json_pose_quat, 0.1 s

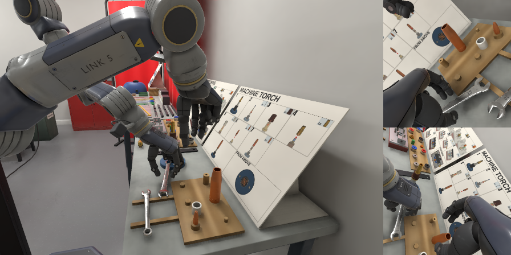R 526 -238 183, -1 0 -100, 62 79 0, 47, tips 15 16 125, 24 78 126, 6 78 126, -10 40 66, -22 39 59. L 476 -136 31, 4 4 -100, -98 21 -4, 29, tips 15 -24 124, 24 -67 125, 6 -68 125, -10 -40 66, -22 -39 60. Base. Camera 432 -605 328, 23 92 -32, 97 -23 4
{"right": {"position": [0.526, -0.238, 0.183], "rotation": [0.004, -0.328, -0.945, -0.001], "gripper": 0.047, "thumb": [0.015, 0.016, 0.125], "index": [0.024, 0.078, 0.126], "middle": [0.006, 0.078, 0.126], "ring": [-0.010, 0.040, 0.066], "little": [-0.022, 0.039, 0.059]}, "left": {"position": [0.476, -0.136, 0.031], "rotation": [0.029, -0.630, 0.776, 0.000], "gripper": 0.029, "thumb": [0.015, -0.024, 0.124], "index": [0.024, -0.067, 0.125], "middle": [0.006, -0.068, 0.125], "ring": [-0.010, -0.040, 0.066], "little": [-0.022, -0.039, 0.060]}, "base": [0.000, 0.000, 0.000]}

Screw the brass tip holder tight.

{"right": {"little": [-0.021, 0.039, 0.059]}, "left": {"position": [0.475, -0.136, 0.028], "rotation": [0.029, -0.630, 0.776, -0.001], "gripper": 0.025, "thumb": [0.015, -0.026, 0.124], "index": [0.023, -0.067, 0.125], "middle": [0.007, -0.068, 0.125], "ring": [-0.010, -0.040, 0.065], "little": [-0.021, -0.039, 0.060]}}
